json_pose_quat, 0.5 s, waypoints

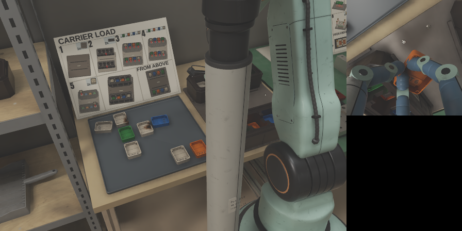R 399 -47 105, 3 -4 -100, 47 -88 5, 8, tips 0 -8 145, 13 5 147, -13 5 147. Base. Camera -282 371 744, 70 -26 -67, -37 -93 -2
{"arm": {"position": [0.399, -0.047, 0.105], "rotation": [0.024, 0.970, 0.242, 0.009], "gripper": 0.008, "thumb": [0.000, -0.008, 0.145], "index": [0.013, 0.005, 0.147], "middle": [-0.013, 0.005, 0.147]}, "base": [0.000, 0.000, 0.000]}

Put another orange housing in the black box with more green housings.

{"arm": {"position": [0.312, -0.115, 0.103], "rotation": [0.068, 0.998, -0.004, 0.000], "gripper": 0.000, "thumb": [0.000, 0.001, 0.139], "index": [-0.007, -0.004, 0.135], "middle": [0.006, -0.004, 0.135]}}
